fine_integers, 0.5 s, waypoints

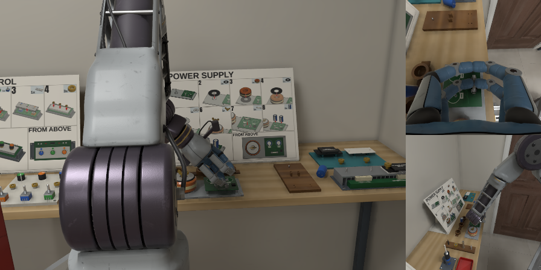R 809 122 50, 39 -60 -69, -83 -56 1, 0, tips 18 -6 129, 18 4 129, -18 9 131, -18 -8 131. Base. Camera -15 -300 476, 81 49 -32, 51 -86 -2
80916,12229,4965,22853,-12144,9651,0,1806,-576,12891,1842,427,12891,-1842,923,13054,-1842,-765,13067,0,0,0

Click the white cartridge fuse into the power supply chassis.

80920,12435,4555,22940,-12058,9618,0,1817,574,12126,1842,-1417,11535,-1842,-1202,11552,-1842,1398,11463,-17,-18,2
